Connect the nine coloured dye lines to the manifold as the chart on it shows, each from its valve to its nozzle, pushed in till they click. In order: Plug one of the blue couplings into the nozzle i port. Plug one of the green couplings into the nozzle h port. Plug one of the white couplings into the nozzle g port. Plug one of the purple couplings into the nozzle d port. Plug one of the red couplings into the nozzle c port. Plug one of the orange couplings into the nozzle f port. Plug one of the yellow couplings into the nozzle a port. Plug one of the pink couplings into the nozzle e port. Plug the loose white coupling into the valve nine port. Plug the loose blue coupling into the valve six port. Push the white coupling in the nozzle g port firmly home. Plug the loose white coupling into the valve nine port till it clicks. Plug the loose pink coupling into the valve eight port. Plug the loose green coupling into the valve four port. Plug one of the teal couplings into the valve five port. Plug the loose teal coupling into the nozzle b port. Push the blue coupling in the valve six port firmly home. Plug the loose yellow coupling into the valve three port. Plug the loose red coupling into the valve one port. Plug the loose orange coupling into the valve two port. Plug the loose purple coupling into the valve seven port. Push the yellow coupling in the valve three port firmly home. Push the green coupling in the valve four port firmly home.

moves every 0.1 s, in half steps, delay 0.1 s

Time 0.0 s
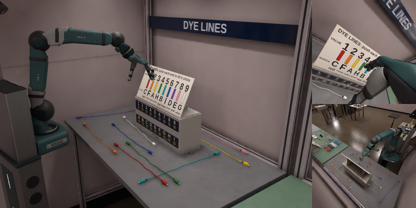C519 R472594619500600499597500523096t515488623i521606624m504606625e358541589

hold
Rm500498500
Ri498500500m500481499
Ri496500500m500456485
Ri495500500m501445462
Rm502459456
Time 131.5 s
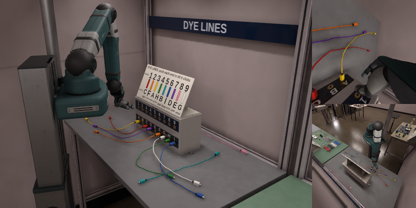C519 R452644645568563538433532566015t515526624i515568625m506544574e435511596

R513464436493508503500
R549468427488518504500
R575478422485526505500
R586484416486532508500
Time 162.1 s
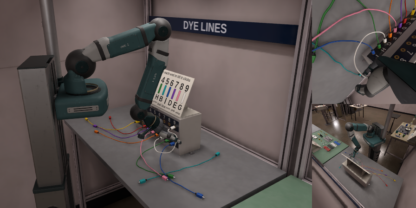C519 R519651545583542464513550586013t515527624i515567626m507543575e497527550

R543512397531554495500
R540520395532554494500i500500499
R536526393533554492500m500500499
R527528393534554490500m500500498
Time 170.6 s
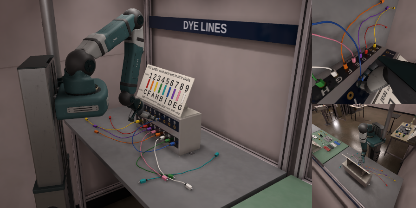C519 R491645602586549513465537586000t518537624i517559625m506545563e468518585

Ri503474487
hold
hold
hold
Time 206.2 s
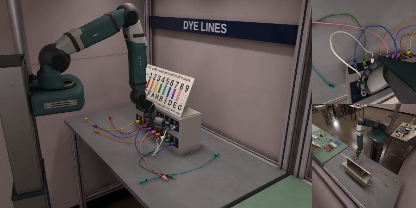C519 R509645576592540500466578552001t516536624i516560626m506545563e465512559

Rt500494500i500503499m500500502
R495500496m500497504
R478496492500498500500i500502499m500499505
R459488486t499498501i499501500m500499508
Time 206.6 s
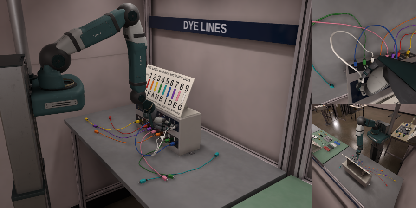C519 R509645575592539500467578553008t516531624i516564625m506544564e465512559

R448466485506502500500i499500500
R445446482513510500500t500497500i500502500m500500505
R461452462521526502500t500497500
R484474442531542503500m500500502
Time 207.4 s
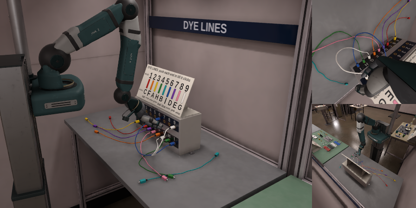C519 R497638557587544478492557582014t515526624i516567625m506543574e466508552

R505546429538552498500
R505546429539550497500
R505546429538550495500
R504548427536548494500
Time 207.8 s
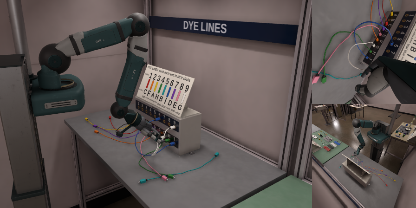C519 R497649541574553460527531591014t515526624i516567625m506543574e476523543

R505556426532546493500
R504566427528540495500
R504566449517526496500
R502558473505512497500
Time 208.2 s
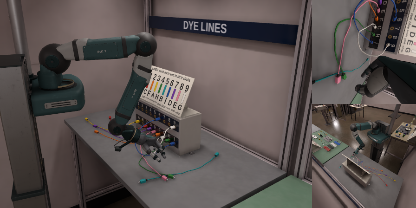C519 R498662525561562451558507581014t515526624i516567625m506543574e483541529

R501536490
hold
hold
hold
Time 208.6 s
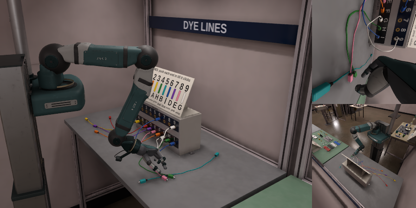C519 R498670521559563449563504578014t515526624i516567625m506543574e483550526

hold
R502518501499498502500
R503534503497498503500
R503534503
R503528503t500505500i500496500
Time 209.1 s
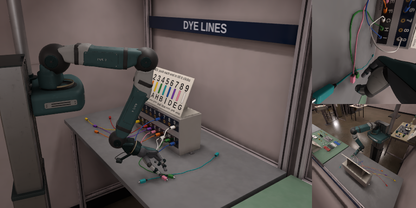C519 R498673521559563449562505578014t515526624i516567625m506543574e483553526

R500522503
R500514500t500505500i500496500
R500508500t500504500i500496500
Rt500504500i500496500
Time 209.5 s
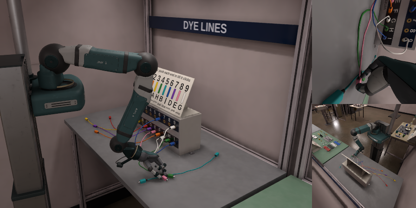C519 R499678522559563449562506579007t515531624i516563625m506543574e483558527

Rt500504500i500496500
Rt500502500
Rt501511497i502489497m500500499
Rt502522492i504478492m500500497
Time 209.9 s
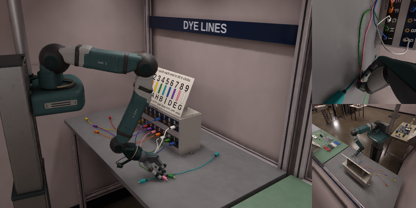C519 R499679522559563449562506579003t515533625i515561626m506543574e483558527

Rt503530486i505471486
Rt503529487i505472486m500500497
Rt504529487i504472486m500500497
Rm500500497
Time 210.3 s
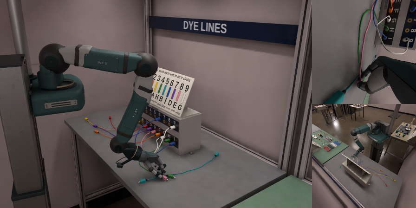C519 R499679522559563449562506579000t513536624i517559625m507543571e483558527

Rm500500497
R499496502
R499476502500498500500t507528487m500500497
R496452505497496500500
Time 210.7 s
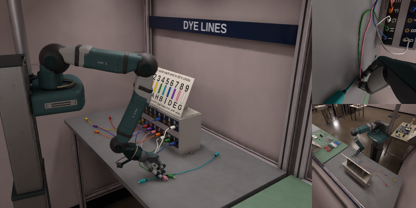C519 R499678522559563449562506579000t512536624i516558625m507543568e483558527

R479430519492488501500m500500497
R462416533485478506500
R455422541474468515500
R455436543465460526500m500501499
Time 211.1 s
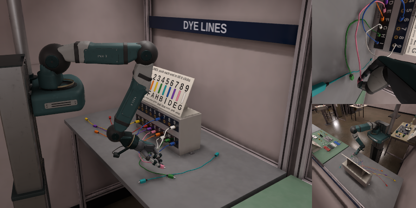C519 R494664526562561451554512583000t513536624i516558625m507543564e483544531

R460446542464458533500
R462452539466458534500
R467456543467456533500
R472458549469452531500
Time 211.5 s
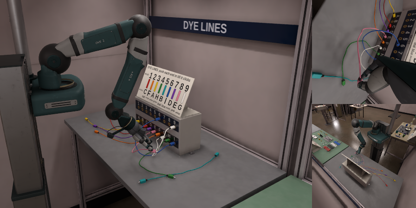C519 R485652535564562455521542588000t513536624i516558625m507544563e476520541

R477460559471446522500
R483462567474442512500
R495470574479440500500
R505478580483440489500
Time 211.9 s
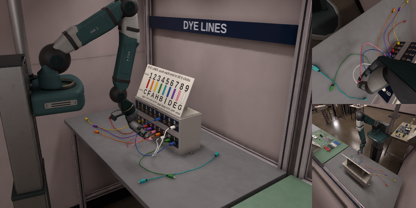C519 R480643548570564468479562576000t513536624i516558625m507544563e463502550

R516486584487440478500t508528487m500501499
R527492589488442477500
R539500593483448486500
R549508591481458494500
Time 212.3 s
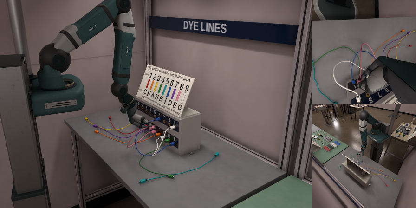C519 R485639567586551497458574553001t514536624i516558625m507545563e457501559

R551522564487476500500
R545530533
R532526514
R517516504500502500500
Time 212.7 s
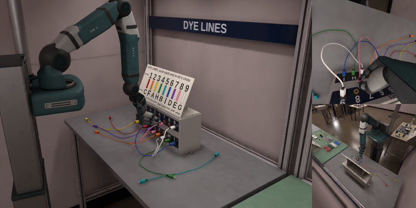C519 R495643581586550509451579536001t514536624i516558625m507545563e457505563

R507506501
hold
hold
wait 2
R506500505506508500500
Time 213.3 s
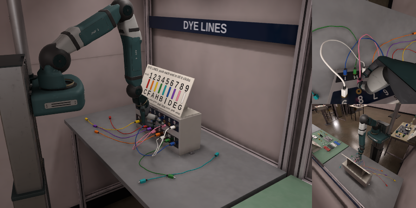C519 R498645582586550509451579537001t514536624i516558625m507545563e458507564

R512502510511514499500
R512502510
R509500508503502500500
R509498508501500498500
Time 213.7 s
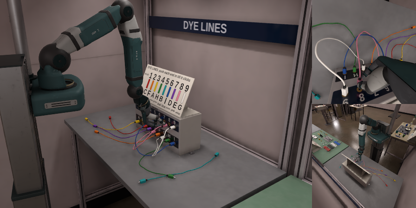C519 R500645583587549506454577543001t514536624i516558625m507545563e459508564

R510500506
R510500506
R512500508
R511500509
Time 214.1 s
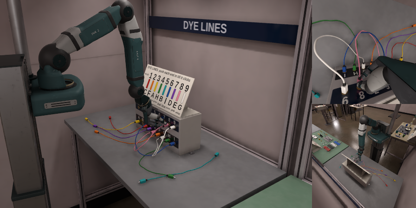C519 R502645584587548506454577544001t516536624i516559625m507545563e459509564

hold
hold
hold
R507498501t503531486i506469484
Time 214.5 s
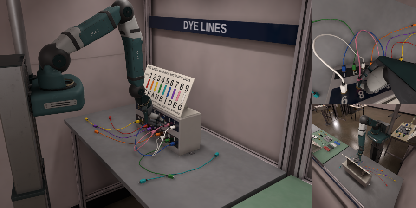C519 R502645585587549506454577544001t518536624i516559625m507545563e459509564

Rt502533484i506467482
R510498503t503533484
R515498507
R519498508
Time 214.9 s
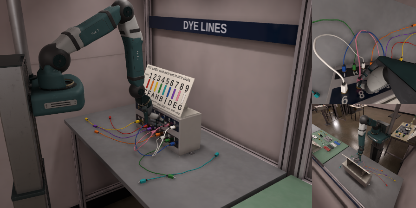C519 R502645585587549506454577544001t517536624i516558625m507545563e459509564

R521498510
R522500511501502498500
R522500511
R522500511501500498500
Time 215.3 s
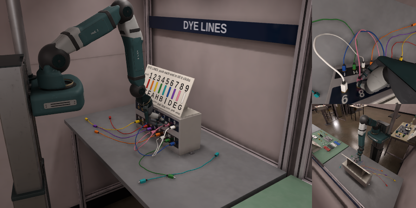C519 R503645585587549505454577544000t518537624i516559625m507545563e459509564

hold
hold
hold
hold
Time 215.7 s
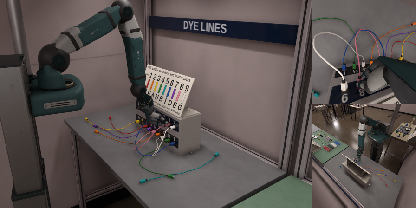C519 R503645586587549505454577544000t518537624i516559625m507545563e459509564

hold
R510500503t501518493i503482493
R506498500t500499500i500499500
R504500498t500498500i499502500
R503500497t500496500i499503500
R500498497t499494500i499504499m500500502
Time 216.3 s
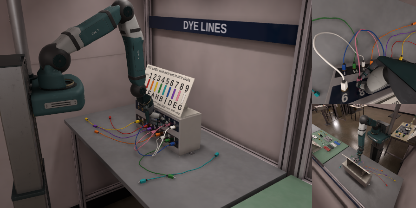C519 R504645586587549505454577544003t518535624i516561626m507545562e459508564

R495498496i499504499m500497504
R479494490t498497500m500499505
R462486483500498500500i499500500m500499507
R449466483503500500500
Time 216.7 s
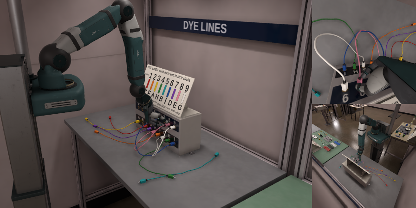C519 R502644584587549505454577544010t517530624i515566625m507543566e458507564

R446448480508506499500t499497500i500501500m499501504
R465446460517522499500m499500502
R495458438525540498500m500500502
R512482427530550499500m500500502
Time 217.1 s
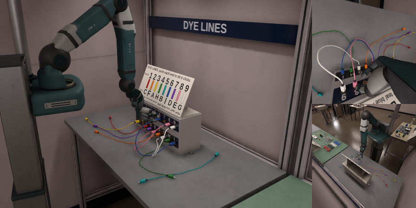C519 R492634579588548503458574553012t515528624i515566625m506544572e453498561

R519504422531552497500m500500502
R520518420531552497500
R520526420532552496500
R520534423534552494500
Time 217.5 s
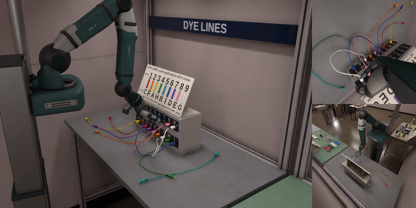C519 R495634562585549480485559580013t515527624i515567625m506543574e460500553

R521540426535550493500
R519548427535550493500
R520552430536548491500
R518558432537548490500
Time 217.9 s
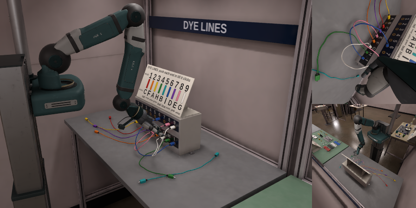C519 R499643545575554462521535591013t515527624i515567625m506543574e472515545

R518564432537546490500
R517572433530540489500
R516578438522532490500
R512574458512520495500
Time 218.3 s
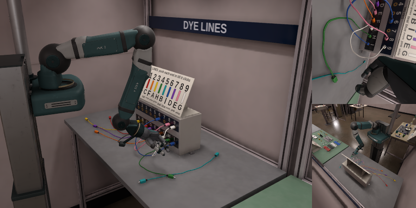C519 R502657530565560453553508584013t515527624i515567625m506543574e482536533

R507560480
R502534494500502500500
hold
hold
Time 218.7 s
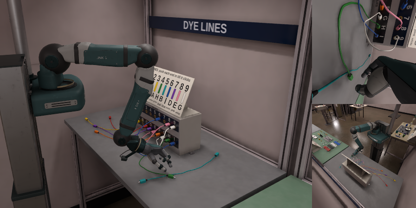C519 R504670524562561451561501579013t515527624i515567625m506543574e483550528

R500500500
hold
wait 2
R504516501501500498500
R510532503504502498500
